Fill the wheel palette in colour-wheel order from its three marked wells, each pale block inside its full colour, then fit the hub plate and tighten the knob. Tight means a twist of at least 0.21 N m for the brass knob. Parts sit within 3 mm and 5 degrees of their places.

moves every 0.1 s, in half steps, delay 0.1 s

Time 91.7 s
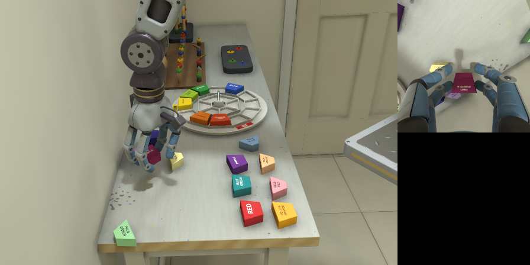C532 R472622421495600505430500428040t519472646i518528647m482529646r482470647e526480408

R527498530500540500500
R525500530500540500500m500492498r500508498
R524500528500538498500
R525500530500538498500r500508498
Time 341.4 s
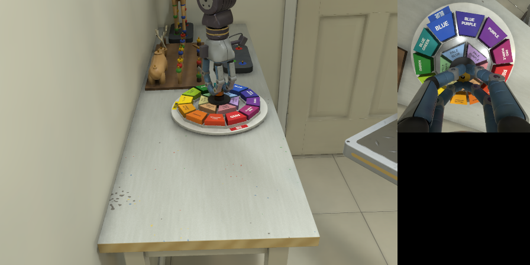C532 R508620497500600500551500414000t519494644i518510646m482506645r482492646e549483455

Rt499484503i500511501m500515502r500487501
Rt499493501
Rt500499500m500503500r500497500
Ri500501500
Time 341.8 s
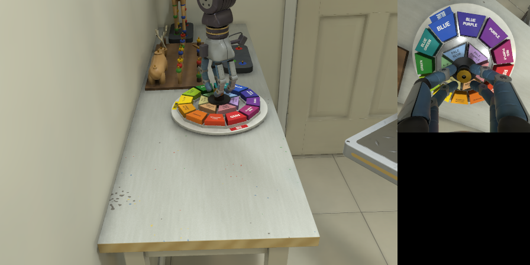C532 R508620497500600501551500414024t519480646i518520647m482520646r482480646e549483455

R500500500
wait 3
R500498500
R500496500
R502492500
R502486500
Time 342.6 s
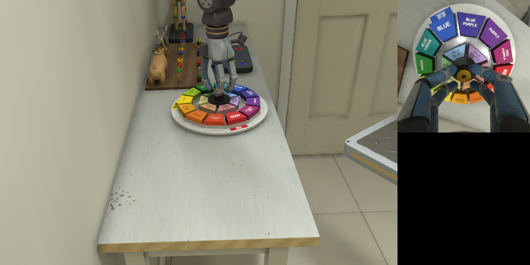C532 R508619497500600500551500414024t519480646i518520647m482520646r482480646e550482455

R500480498500502500500
R500476498500506500500
R497476488500514502500
R494478472500522502500
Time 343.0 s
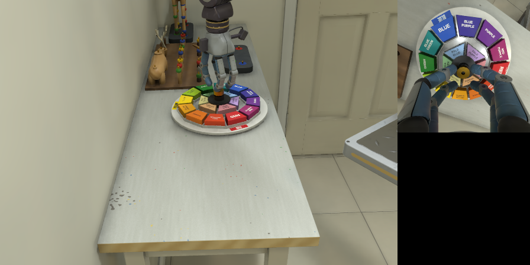C532 R508614496500600501547501412024t519480646i518520647m482520646r482480646e551479453

R491484461502530502500
R488492457504534502500
R490500457504534500500
R489502459504534500500
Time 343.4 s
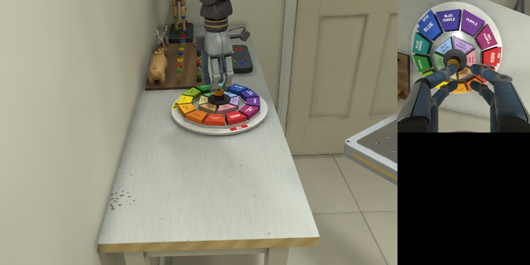C532 R506612488499600503526503403024t519480646i518520647m482520646r482480646e550474447

R489504459504534502500
R486504457504534502500
R486504455502534500500
R486506455502534500500
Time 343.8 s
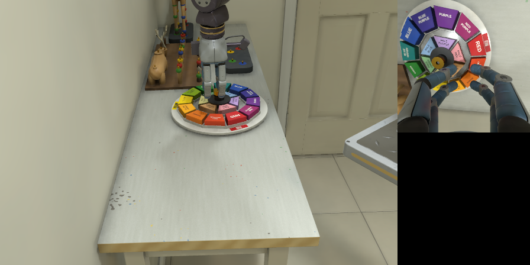C532 R504613479500600506501506400024t519480646i518520647m482520646r482480646e547473442

R486508455504534500500
R484508453504534500500
R482510453504536500500
R486514453504536498500
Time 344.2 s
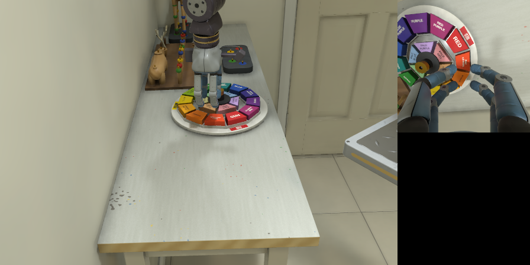C532 R500615469502600509476509403024t519480646i518520647m482520646r482480646e543473436

R488516455504536498500
R488518457504532498500
R489522461504528500500
R489526463504526500500
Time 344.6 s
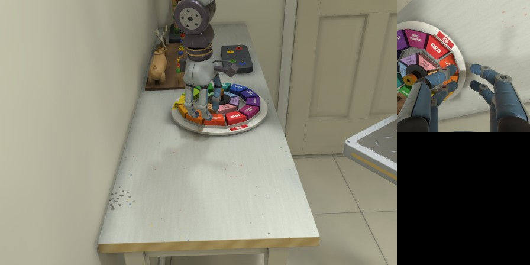C532 R498619460505599511455512412024t519480646i518520647m482520646r482480646e538475431

R489528467502522498500
R490530471502518498500
R492532479502512500500
R495530484500508500500
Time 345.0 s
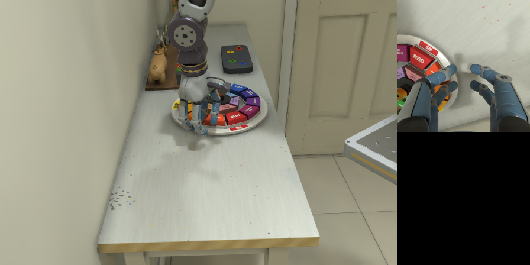C532 R496625454508599512443514419024t519480646i518520647m482520646r482480646e533480428

R499526492
R500520496500502500500
R500512498
hold
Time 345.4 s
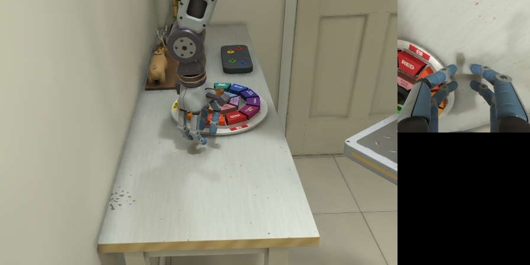C532 R496629453508599512442514420024t519480646i518520647m482520646r482480646e530483428

hold
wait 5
R500502500
hold
hold
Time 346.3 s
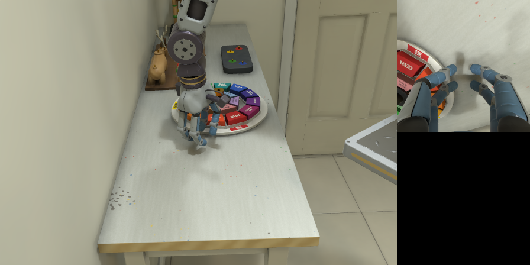C532 R496629453508599512442514420024t519480646i518520647m482520646r482480646e530483428

hold
R496494496t500496500i500504500m500504500r500496500
R493488493t500492500i500507500m500508500r500493500
R491480487t500490500i500510500m500511500r500490500
R491476483t500489500i500511500m500511500r500489500
